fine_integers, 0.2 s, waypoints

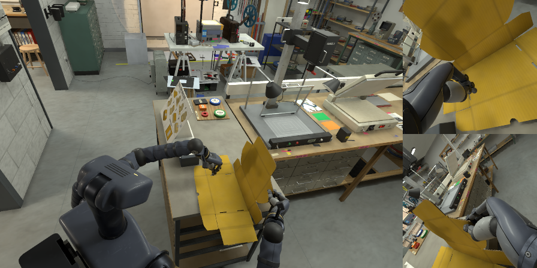R 635 -259 1063, 56 80 -24, 80 -59 -9, 0, tips 16 39 123, 21 51 126, 4 50 125, -12 48 122, -26 48 109. L 600 32 978, 0 0 -100, -85 53 0, 0, tips 16 -58 118, 22 -44 122, 6 -50 125, -12 -45 119, -27 -53 110. Base. Camera -61 -377 1860, 61 48 -63, 66 -75 8
63523,-25907,106267,-18851,-8778,-14099,0,1606,3939,12341,2142,5139,12585,356,4995,12502,-1214,4782,12175,-2639,4762,10894,59958,3248,97814,15262,-27447,-45,0,1578,-5835,11760,2155,-4383,12248,636,-5005,12452,-1178,-4528,11890,-2739,-5269,10960,0,0,0

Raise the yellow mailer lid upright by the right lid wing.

63496,-25904,106309,-18813,-8761,-14105,9,1906,7855,10032,1820,2721,11354,456,3995,12002,-1123,4299,11955,-2647,4761,10896,62244,834,95797,14901,-27644,-48,15,2061,-8152,10085,1860,-2769,11307,498,-3930,11857,-1175,-4544,11925,-2731,-5275,10959,0,0,0
